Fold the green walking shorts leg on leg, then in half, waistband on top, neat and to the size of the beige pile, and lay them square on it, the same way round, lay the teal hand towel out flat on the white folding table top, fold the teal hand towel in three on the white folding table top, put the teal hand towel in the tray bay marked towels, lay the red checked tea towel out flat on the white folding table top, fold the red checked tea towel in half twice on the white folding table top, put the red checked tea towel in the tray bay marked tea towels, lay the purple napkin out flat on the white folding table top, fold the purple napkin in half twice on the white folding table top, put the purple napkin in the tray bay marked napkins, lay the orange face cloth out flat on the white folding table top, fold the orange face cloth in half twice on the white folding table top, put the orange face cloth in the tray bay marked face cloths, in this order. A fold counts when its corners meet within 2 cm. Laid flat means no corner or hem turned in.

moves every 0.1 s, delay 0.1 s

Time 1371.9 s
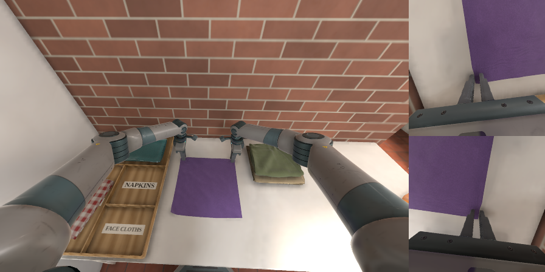C546 R542699390500600498504502600015e585595326 L464699393500600499496499400016e418598330 E502545

R500503497500500500495 L499504497500500500494
L499503497
R501502497500500500496 L499502496500500500495
R501501497
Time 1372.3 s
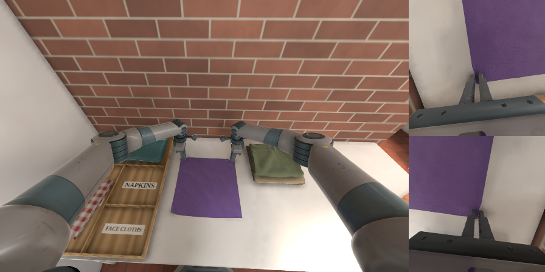C546 R542699389499600499504501600006e586595326 L464698393500600499496499400008e417598330 E502545

R501500497 L499501496
Le506498502
R500500498
hold
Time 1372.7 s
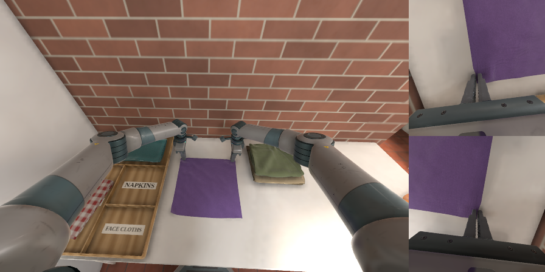C546 R542699389500600498504502600006e586595325 L464698393500600499496499400007e417598330 E502545

L499501498
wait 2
R500497497 L499498497
R500493496501500500500 L499494497
R500484495502500500500 L498486496501500501500
